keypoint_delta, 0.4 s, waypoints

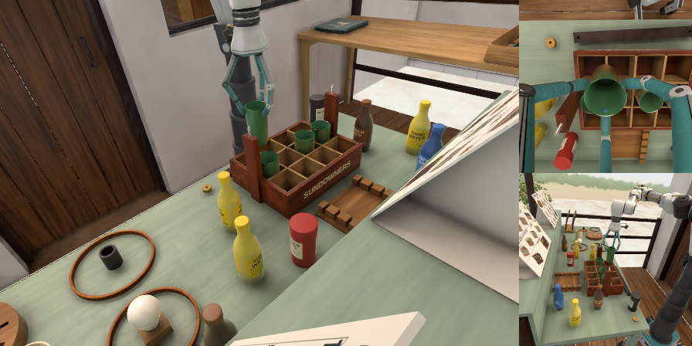R -42 345 736, 0 100 0, 98 0 19, 50, tips 0 -32 199, 27 16 199, -27 16 199. Base. Camera 566, -6 60 80, 100 9 0

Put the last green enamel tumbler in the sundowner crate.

R567519478516501503487501497t500519495i476485492m524484492 B500500500
